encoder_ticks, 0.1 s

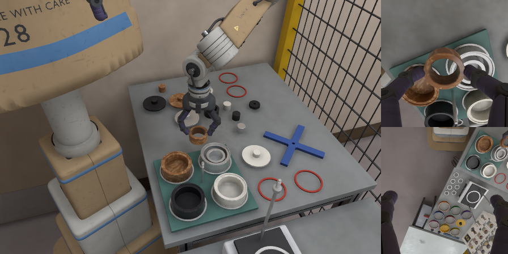R joints 150 -5 -100 83 -84 61 85, 282 -35 586, 0 0 -100, 0 100 0, 126, tips 0 -74 146, 0 74 147. L joints 61 54 -112 129 -62 -41 25, 175 307 115, 0 0 -100, 68 73 0, 51, tips 0 34 146, 0 -34 147. Torso joints 682. Base. Camera 660 -111 740, -57 45 -69, 63 78 -1
3754,1989,910,2987,1092,2742,3020,126,0,-74,146,0,74,147,2745,2658,777,3514,1340,1582,2335,51,0,34,146,0,-34,147,682,0,0,2048

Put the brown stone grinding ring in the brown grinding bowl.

3753,1989,910,2987,1092,2742,3020,126,0,-74,146,0,74,147,2753,2546,786,3502,1264,1590,2517,37,0,24,144,0,-20,144,682,0,0,2048
